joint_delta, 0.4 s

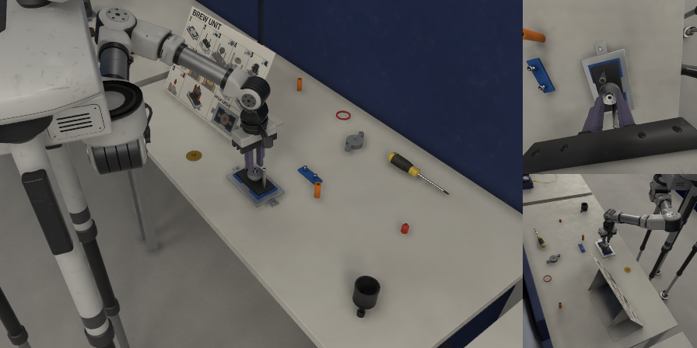R joints -86 103 105 128 89 70 33, 579 160 82, 0 0 -100, -96 -29 0, 22. Torso joints 674. Base. Camera 244 -856 988, 25 71 -66, 94 -33 0

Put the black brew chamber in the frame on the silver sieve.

R530533434515436530504540
